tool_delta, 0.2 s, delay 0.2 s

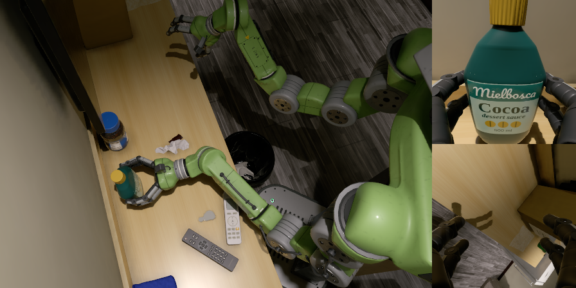R -29 896 775, -53 79 31, -78 -60 19, 104, tips 18 -60 146, 18 60 147, -18 61 147, -18 -60 147. L -184 1004 314, -94 26 -22, -25 -8 97, 91, tips 18 54 147, 18 -53 147, -18 -53 147, -18 53 147. Camera 1151, 7 91 41, 100 -7 0

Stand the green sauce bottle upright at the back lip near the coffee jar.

R500500500500500500501t500500500i500500500m500500500r500500500 L478517514490521511486t500473498i500541494m500540494r500459494
